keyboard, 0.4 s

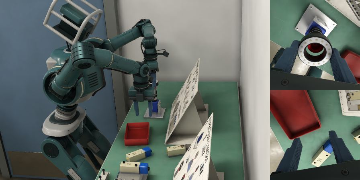R -26 768 1514, 0 100 0, 97 0 -25, 50. L 27 738 1796, 0 100 0, 18 0 -98, 55. Base. Camera 1740, -3 40 92, 100 9 0

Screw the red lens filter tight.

R> s1 L> a1 f1 s1 x8
